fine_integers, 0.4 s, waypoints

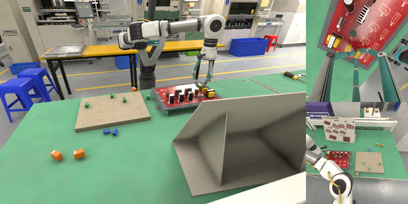R 728 101 41, -3 0 -100, -100 4 3, 18, tips 0 -11 199, 17 5 202, -17 5 202. Base. Camera 1366 -376 398, -81 26 -53, 30 95 0
72821,10116,4073,21638,-22503,-264,1824,0,-1103,19923,1722,471,20246,-1705,470,20237,0,0,0

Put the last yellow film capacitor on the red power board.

72755,10124,3843,21639,-22511,-261,318,0,-1127,19899,-47,240,19792,27,254,19797,-2,-4,2
